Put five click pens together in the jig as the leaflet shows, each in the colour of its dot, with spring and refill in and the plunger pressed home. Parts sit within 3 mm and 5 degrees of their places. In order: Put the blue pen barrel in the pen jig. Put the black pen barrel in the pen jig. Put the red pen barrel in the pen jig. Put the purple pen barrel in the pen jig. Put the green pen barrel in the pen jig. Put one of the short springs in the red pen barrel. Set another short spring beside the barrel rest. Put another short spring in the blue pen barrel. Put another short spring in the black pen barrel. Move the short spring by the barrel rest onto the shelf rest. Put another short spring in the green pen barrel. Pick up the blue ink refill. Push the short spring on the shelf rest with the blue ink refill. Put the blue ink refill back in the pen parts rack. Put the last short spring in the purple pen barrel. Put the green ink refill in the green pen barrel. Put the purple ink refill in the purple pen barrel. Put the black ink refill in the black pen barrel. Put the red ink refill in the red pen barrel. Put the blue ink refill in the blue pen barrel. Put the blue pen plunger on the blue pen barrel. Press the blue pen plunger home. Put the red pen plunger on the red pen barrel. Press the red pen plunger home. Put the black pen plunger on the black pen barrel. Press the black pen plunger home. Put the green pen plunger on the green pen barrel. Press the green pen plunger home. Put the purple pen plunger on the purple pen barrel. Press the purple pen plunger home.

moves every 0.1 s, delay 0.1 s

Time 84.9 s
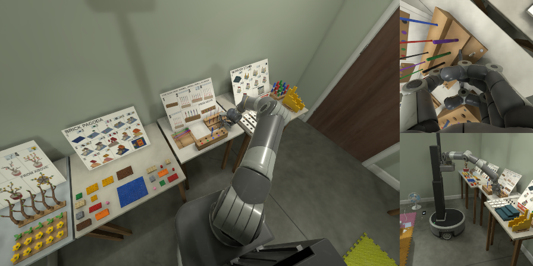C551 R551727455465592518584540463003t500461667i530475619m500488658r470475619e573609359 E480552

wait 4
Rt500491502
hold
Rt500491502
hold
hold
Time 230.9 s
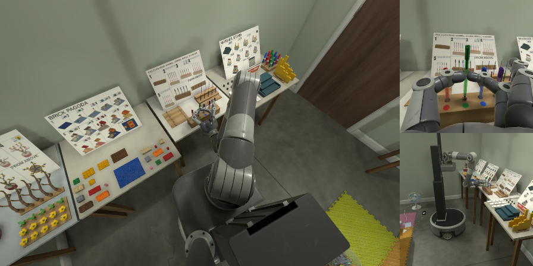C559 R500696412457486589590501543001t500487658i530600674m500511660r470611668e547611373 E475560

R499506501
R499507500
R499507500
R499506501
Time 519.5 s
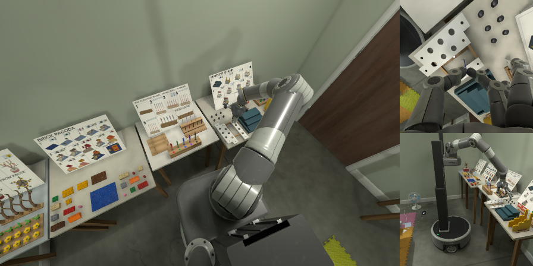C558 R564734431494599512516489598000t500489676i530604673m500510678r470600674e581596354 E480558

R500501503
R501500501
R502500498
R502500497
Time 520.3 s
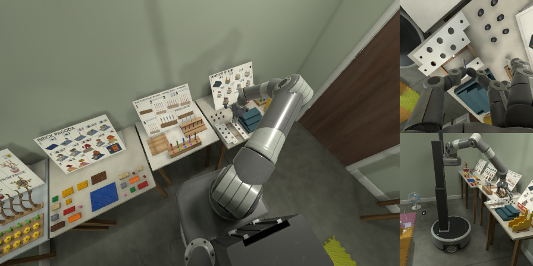C558 R565735431494599512516489598000t500489676i530604673m500510678r470600674e582596354 E480558

R502500496
R503500496
R502500496
R502500496
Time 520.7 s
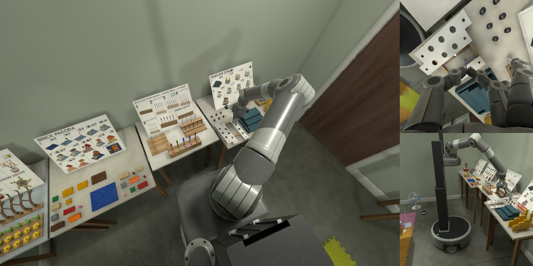C558 R565735429494599512516489598000t500489676i530604673m500510678r470600674e582595353 E480558

R501499497
hold
R500500500
R500500500
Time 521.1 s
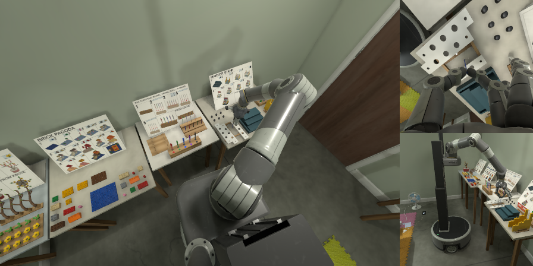C558 R566735428494599512516489598000t500489676i530604673m500510678r470600674e583595352 E480558

hold
hold
R498499501
R496499502
R495499506
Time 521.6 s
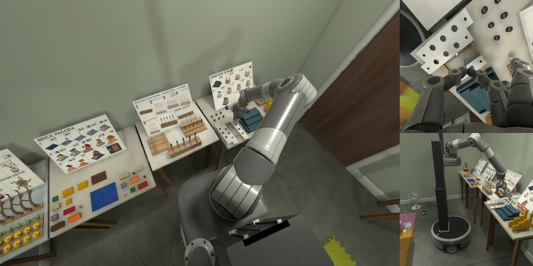C558 R566735428494599512516489598000t500489676i530604673m500510678r470600674e583595353 E480558

R495499509
R497500510
R501500509
R505500507
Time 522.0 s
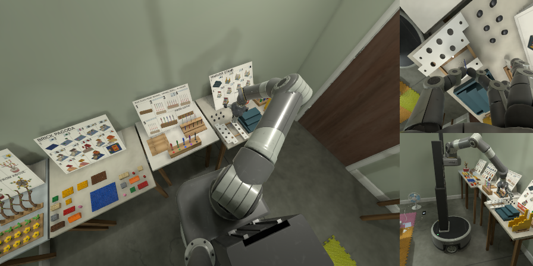C558 R564734432494599512516489598000t500489676i530604673m500510678r470600674e581596354 E480558

R509500504
R509501499
R507500496
R505500495
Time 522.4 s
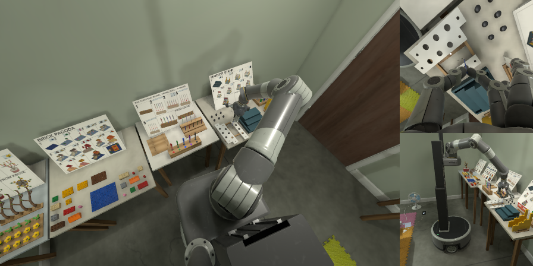C558 R567735433494599512516489598000t500489676i530604673m500510678r470600674e582598354 E480558

R503500495
R500500496
R497499497
R496499497
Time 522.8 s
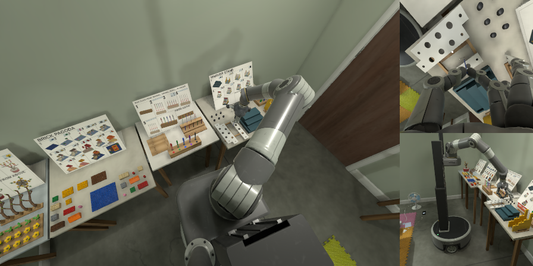C558 R568735431494599512516489598000t500489676i530604673m500510678r470600674e583597353 E480558

R496500498
R497501498
R498500497
R498500496e504500497
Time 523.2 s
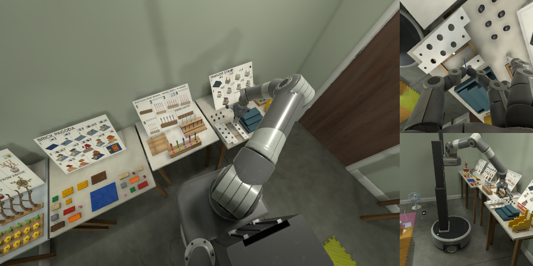C558 R567735430494599512516489598000t500489676i530604673m500510678r470600674e582596353 E480558

R498500496e504500497
R498500496e502498499
R498500496e500496499
R498500495
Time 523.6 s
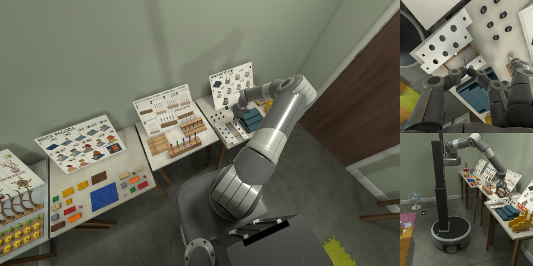C558 R566735428494599512516489598000t500489676i530604673m500510678r470600674e583596352 E480558

R499500495
R500498496
R500499496
R500500496
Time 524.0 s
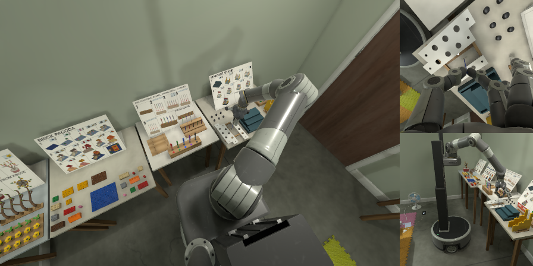C558 R565735426494599512516489598000t500489676i530604673m500510678r470600674e583594352 E480558

R500500496
R501500496
R502500496
hold
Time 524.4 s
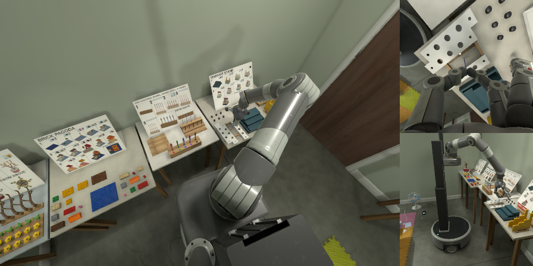C558 R566735424494599512516489598000t500489676i530604673m500510678r470600674e584593351 E480558

hold
hold
R501500499
R502500497
R501500495
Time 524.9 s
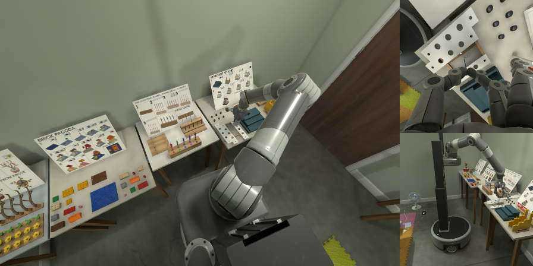C558 R566735424494599512516489598000t500489676i530604673m500510678r470600674e584593351 E480558

R498500494
R496500495
R494500497
R494500503
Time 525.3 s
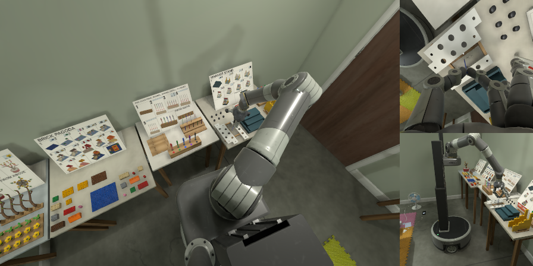C558 R565735422494599512516489598000t500489676i530604673m500510678r470600674e584592350 E480558

R494500510
R494499513
R494499513
R497499510
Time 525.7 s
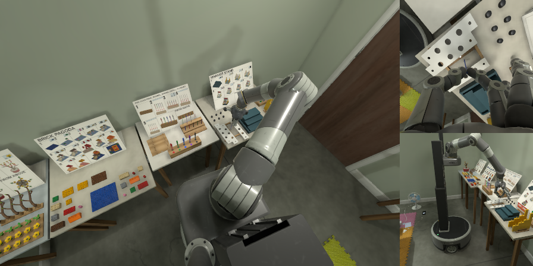C558 R563735426494599512516489598000t500489676i530604673m500510678r470600674e582593352 E480558

R500500505
R502500502
R503500501
R503499501
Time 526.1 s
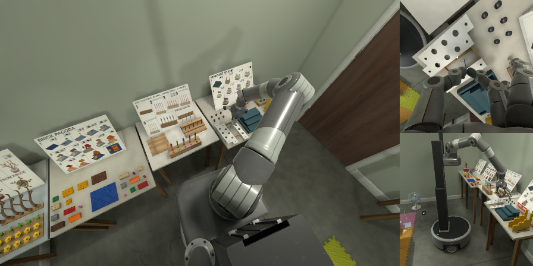C558 R563735428494599512516489598000t500489676i530604673m500510678r470600674e581594353 E480558

R503499501
R504500501
R505500501
R505500500
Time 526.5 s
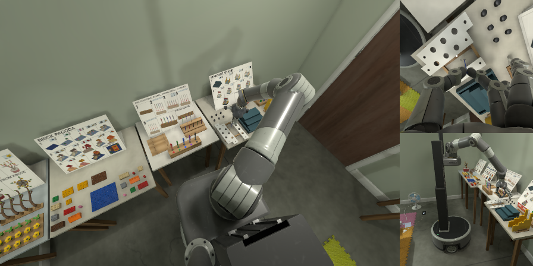C558 R564735428494599512516489598000t500489676i530604673m500510678r470600674e582595353 E480558

R504500499
R504501499
R504501499
R504500499
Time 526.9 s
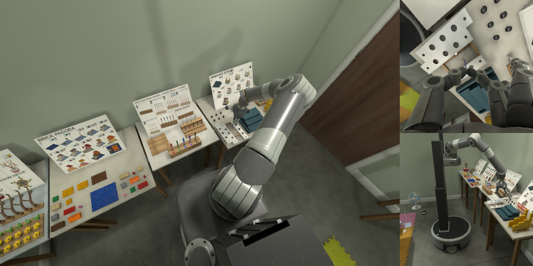C558 R566735428494599512516489598000t500489676i530604673m500510678r470600674e583595353 E480558

R503500498
R502500499
hold
hold
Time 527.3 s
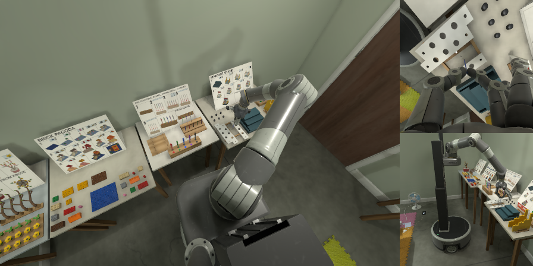C558 R568735428494599512516489598000t500489676i530604673m500510678r470600674e583595352 E480558

hold
R499500500
R498499501
R497499502
R496500501
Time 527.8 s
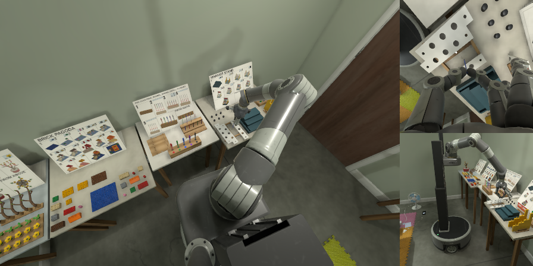C558 R567735428494599512516489598000t500489676i530604673m500510678r470600674e583595352 E480558

R498500499
R500500497
R502500497
R502500497
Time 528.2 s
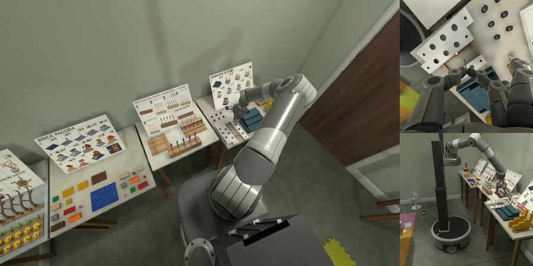C558 R566735428494599512516489598000t500489676i530604673m500510678r470600674e583595352 E480558

R502499497
R502499497
R502500497
R502501496
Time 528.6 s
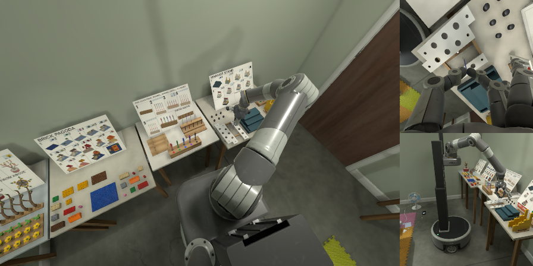C558 R567735426494599512516489598000t500489676i530604673m500510678r470600674e583594352 E480558

R502501496
R501501497
R501500498e504502497
Re504502498
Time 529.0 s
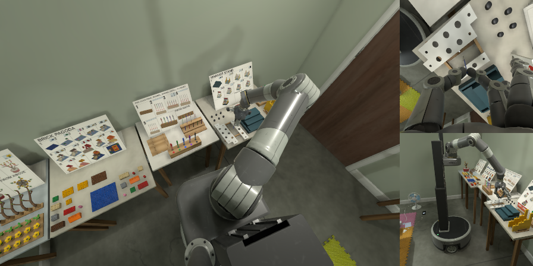C558 R568735425494599512516489598000t500489676i530604673m500510678r470600674e584594351 E480558

R500500500
hold
hold
hold
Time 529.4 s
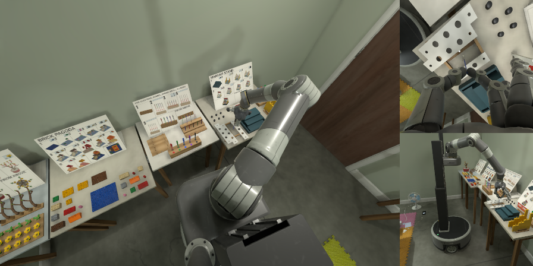C558 R568736425494599512516489598000t500489676i530604673m500510678r470600674e585594351 E480558

R499499502
R497499504
R494500504
R493500502
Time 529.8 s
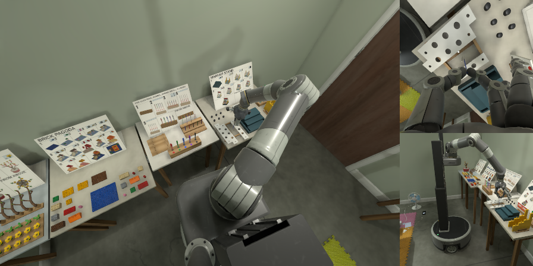C558 R567735426494599512516489598000t500489676i530604673m500510678r470600674e584595351 E480558

R495500500
R497500499
R499500498
R500500497
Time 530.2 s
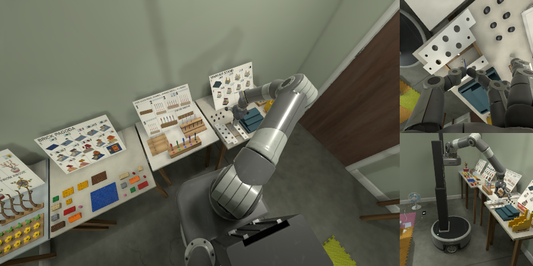C558 R565736426494599512516489598000t500489676i530604673m500510678r470600674e583594352 E480558

R501500496
R501499496
R501499496
R501500496
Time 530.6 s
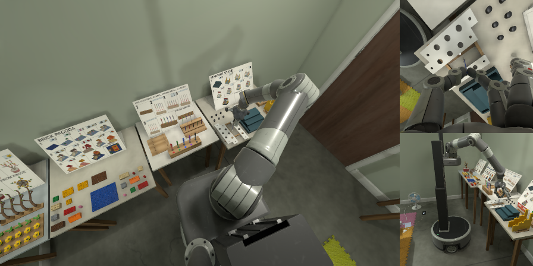C558 R566735425494599512516489598000t500489676i530604673m500510678r470600674e584594351 E480558

R501500497
R501500498
hold
hold
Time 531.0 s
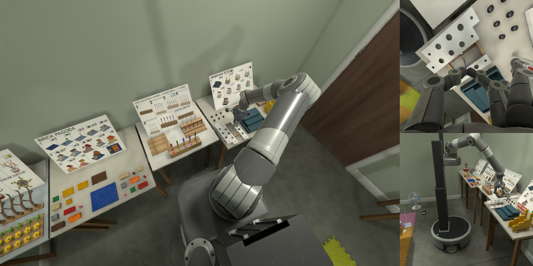C558 R566735423494599512516489598000t500489676i530604673m500510678r470600674e584593351 E480558

R500498502
R499496503
R499493504
R499491504
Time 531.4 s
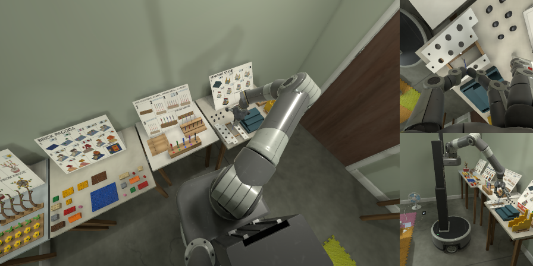C558 R566734424494599512516489598000t500489676i530604673m500510678r470600674e584593351 E480558

hold
R499498501
hold
hold
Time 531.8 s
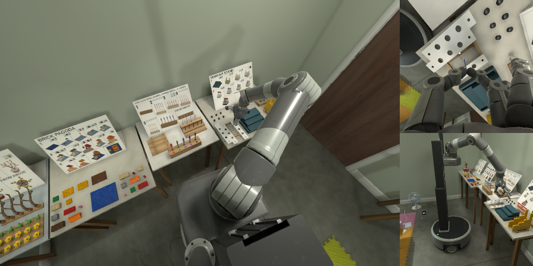C558 R566732425494599512516489598000t500489676i530604673m500510678r470600674e584591351 E480558

R501499495
R503500491
R504501489
R502503489
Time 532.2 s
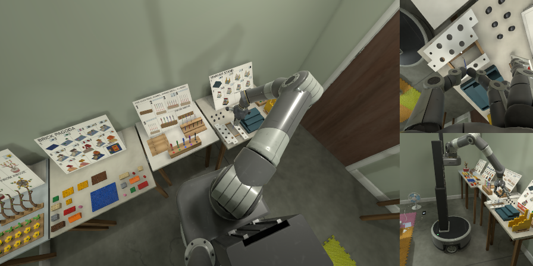C558 R566732423494599512516489598000t500489676i530604673m500510678r470600674e584590350 E480558

R501506493
R500507496
R500505499
R500503500
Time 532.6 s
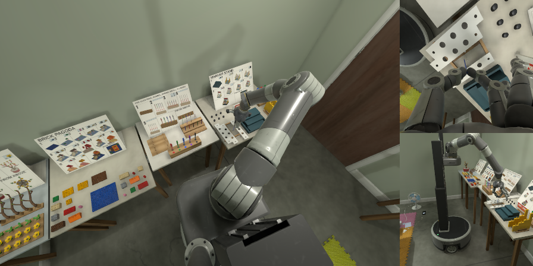C558 R567735420494599512516489598000t500489676i530604673m500510678r470600674e585590349 E480558

R500501502
R499500504
R499500505
R500500505
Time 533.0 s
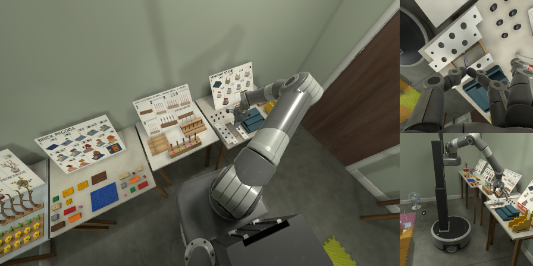C558 R567735421494599512516489598000t500489676i530604673m500510678r470600674e585591350 E480558

R501499504
R501500503
R500500504
R500500504
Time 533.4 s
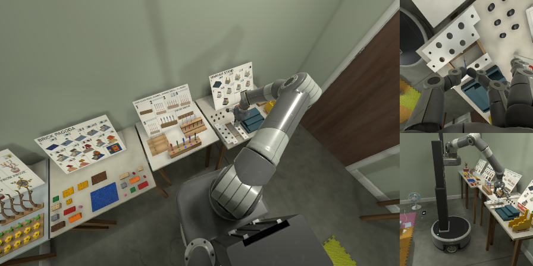C558 R567735423494599512516489598000t500489676i530604673m500510678r470600674e584592351 E480558

R499500504
R499500503
R499500503
hold
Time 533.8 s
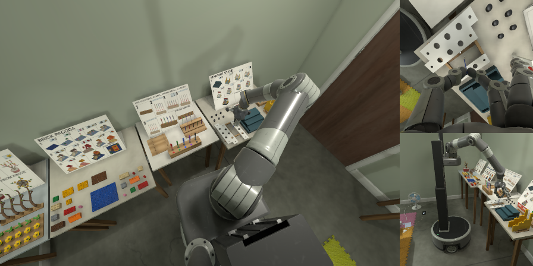C558 R567735425494599512516489598000t500489676i530604673m500510678r470600674e584593351 E480558

R500500501
hold
R500499499
R500497497
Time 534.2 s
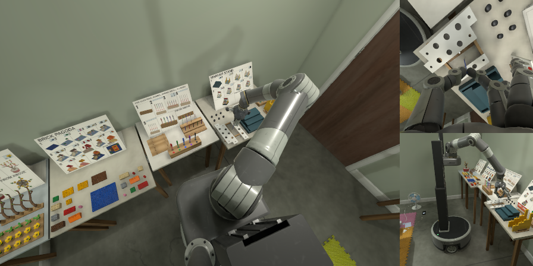C558 R567735425494599512516489598000t500489676i530604673m500510678r470600674e584593351 E480558

R501493495
R501491495e505493493
R501493497e505496495
Re502499498
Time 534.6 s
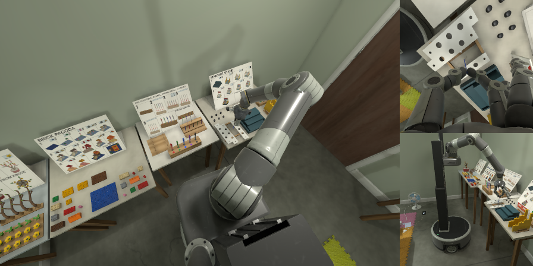C558 R567732423494599512516489598000t500489676i530604673m500510678r470600674e585591350 E480558

hold
hold
R503502500
R505504499
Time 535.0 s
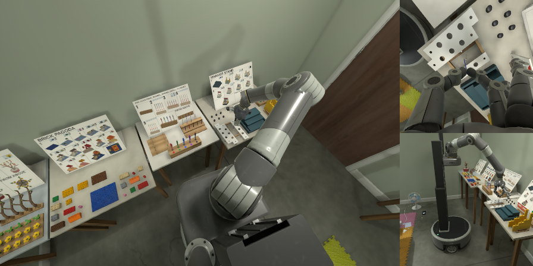C558 R567732423494599512516489598000t500489676i530604673m500510678r470600674e585590349 E480558

R505505500
R504505501
R502504501
R500502501
